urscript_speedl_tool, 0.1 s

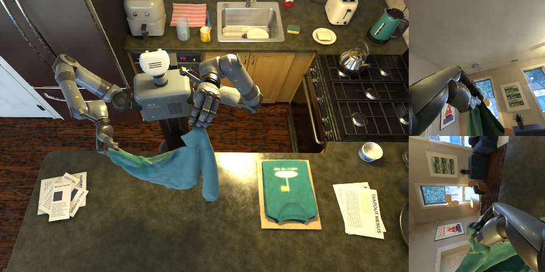R -340 827 364, 76 -35 -55, -26 60 -75, 0, tips 16 41 124, 24 49 124, 6 46 124, -14 43 56. L -34 588 346, -33 33 -89, -26 87 42, 0, tips 11 -41 122, 23 -45 123, 6 -59 125, -13 -49 119. Base. Camera 1459, -1 89 46, 100 1 0

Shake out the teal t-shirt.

speedl(in_tool([0.090, -0.018, 0.001, -0.21, -0.18, -0.48]), a=5) # right
rq_move(255) # right
set_thumb([0.000, 0.000, 0.000]) # right
set_index([0.000, 0.000, 0.000]) # right
set_middle([0.000, 0.000, 0.000]) # right
set_ring([0.000, 0.000, 0.000]) # right
speedl(in_tool([-0.072, 0.031, -0.008, -0.07, -0.05, -0.21]), a=5) # left
rq_move(255) # left
set_thumb([0.000, 0.000, 0.000]) # left
set_index([0.000, 0.000, 0.000]) # left
set_middle([0.000, 0.000, 0.000]) # left
set_ring([0.000, 0.000, 0.000]) # left
set_base([0.000, 0.000, 0.00])
